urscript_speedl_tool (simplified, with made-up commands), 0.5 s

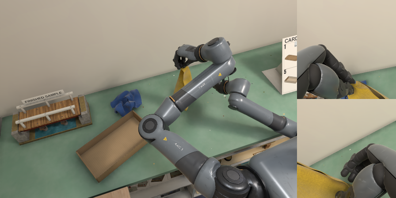R 171 884 779, -88 47 -4, 8 24 97, 28, tips 17 25 123, 26 69 124, 6 69 125, -15 70 121. L 102 698 757, -19 97 17, 71 25 -66, 0, tips 16 -40 124, 24 -52 125, 6 -48 125, -13 -47 121. Camera 1027, -5 77 63, 100 7 0

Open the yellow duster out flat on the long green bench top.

right: speedl(in_tool([-0.001, -0.003, 0.004, 0.19, -0.01, 0.01]), a=5)
right: rq_move(181)
right: set_thumb([0.000, 0.000, 0.000])
right: set_index([0.000, 0.000, 0.000])
right: set_middle([0.000, 0.000, 0.000])
right: set_ring([0.000, 0.000, 0.000])
left: speedl(in_tool([0.000, 0.000, 0.000, 0.00, 0.00, 0.00]), a=5)
left: rq_move(255)
left: set_thumb([0.000, 0.000, 0.000])
left: set_index([0.000, 0.000, 0.000])
left: set_middle([0.000, 0.000, 0.000])
left: set_ring([0.000, 0.000, 0.000])
